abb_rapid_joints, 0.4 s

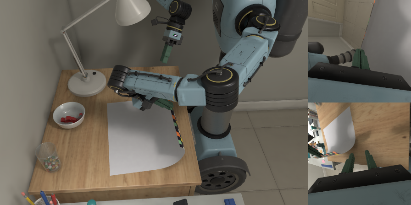R joints 85 16 -93 128 -127 71 -63, 321 85 132, 33 48 -81, 9 -87 -48, 33. L joints 92 57 -104 89 121 -116 130, 328 353 134, -74 -7 -67, 67 5 -74, 1. Torso joints 237. Camera 422 1000 813, -5 -70 -71, -100 6 0
T_ROB_R: MoveAbsJ [84.7,16.3,-92.6,128.1,-127.4,71.4,-63.1], vmax, fine, tool0;
T_ROB_R: g_MoveTo 32.8;
T_ROB_L: MoveAbsJ [92.1,57.4,-103.9,89.1,121.2,-116.0,130.2], vmax, fine, tool0;
T_ROB_L: g_MoveTo 1.3;
Set_torso [236.8];

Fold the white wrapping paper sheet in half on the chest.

T_ROB_R: MoveAbsJ [78.7,12.3,-95.6,117.5,-141.3,62.4,-64.3], vmax, fine, tool0;
T_ROB_R: g_MoveTo 0.0;
T_ROB_L: MoveAbsJ [98.8,38.6,-125.2,60.2,128.5,-114.8,110.5], vmax, fine, tool0;
T_ROB_L: g_MoveTo 0.0;
Set_torso [234.7];
